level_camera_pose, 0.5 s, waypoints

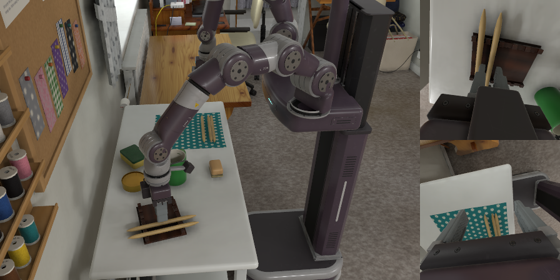R -14 722 1478, 1 100 0, 100 -1 7, 94. L -141 777 792, -1 100 -1, -29 1 96, 20. Base. Camera 833, 0 56 83, 100 1 0
R496681620501600500600499507094 L465694448499600499471501596020 B500500500

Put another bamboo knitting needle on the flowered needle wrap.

L464702448
